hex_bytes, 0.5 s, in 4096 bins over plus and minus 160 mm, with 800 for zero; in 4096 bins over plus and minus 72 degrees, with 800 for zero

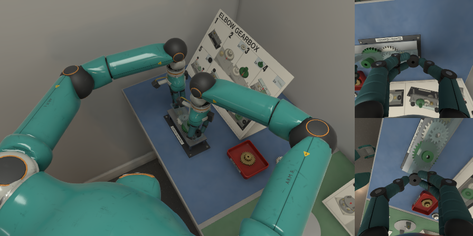R 59 789 508, -2 100 1, 53 0 85, 17, tips 0 -18 145, 12 16 146, -12 18 146. L -13 789 648, -1 100 0, -35 0 94, 17, tips 0 18 145, 12 -16 145, -12 -18 146. Base. Camera 895, -1 81 58, 100 1 0

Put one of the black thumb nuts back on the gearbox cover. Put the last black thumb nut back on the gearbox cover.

81281280C8047FAE81FAA80081A7F38007E78008007F47F37F27FB8017F3801E7DFB38007F27EF8007F48038007F2807800800800
